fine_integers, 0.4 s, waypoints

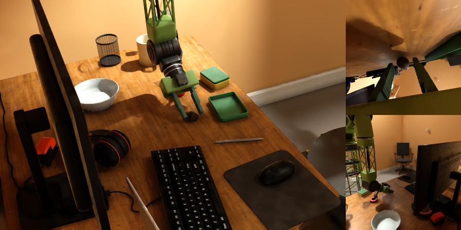R 759 42 18, -5 81 -59, -100 -6 0, 45. Base. Camera 1199 1257 930, -24 -78 -57, -93 35 -9
75908,4223,1837,-17141,16137,8734,4534,0,0,0

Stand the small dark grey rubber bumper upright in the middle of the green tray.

75927,4243,1188,-17156,16142,8719,4036,1,5,0
